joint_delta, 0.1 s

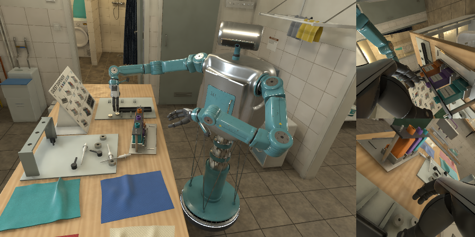R joints 62 58 -48 45 105 -80 -82, 509 -501 73, 0 0 -100, 52 86 0, 71, tips 15 4 125, 24 90 125, 6 90 125. L joints 62 41 -64 116 87 -36 -91, 465 -4 200, 70 -54 -47, 60 80 -2, 59, tips 15 -10 125, 24 -84 126, 7 -84 126. Torso joints 357. Base. Camera 1053 695 740, -58 -64 -49, -77 63 8

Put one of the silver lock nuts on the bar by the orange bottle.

R535451491396483453402479t500512500i500488500m500488500 L500500500500501500499501t500500500i500500500m500500500 B500500500
